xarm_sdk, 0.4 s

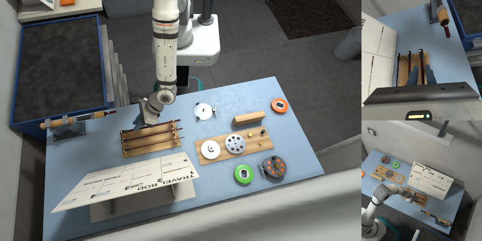R 545 -166 80, 27 -61 -74, -96 -24 -15, 19. Base. Camera 870 23 866, -41 0 -91, -1 100 1
arm.set_servo_cartesian([545.0, -165.8, 80.2, -168.5, -40.6, -83.5])
arm.set_gripper_position(145)
base.move(0.0, 0.0, 0.0)

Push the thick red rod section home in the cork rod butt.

arm.set_servo_cartesian([552.7, -184.5, 60.3, -168.4, -40.6, -83.5])
base.move(0.1, 0.0, 0.0)
